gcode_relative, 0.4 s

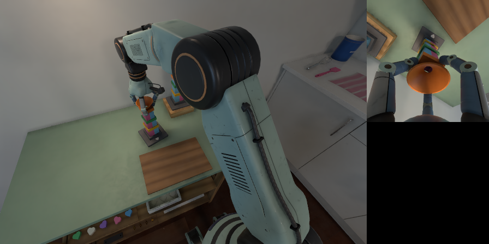R 547 150 209, 0 0 -100, -25 97 0, 52, tips 0 -31 146, 31 17 146, -31 17 147. Base. Camera 44 181 667, 60 -25 -76, -38 -92 0

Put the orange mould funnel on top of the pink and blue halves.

G91 G1 X2.1 Y-1.6 Z-7.7 A0.5 B-0.2 C-1.0 S37.3
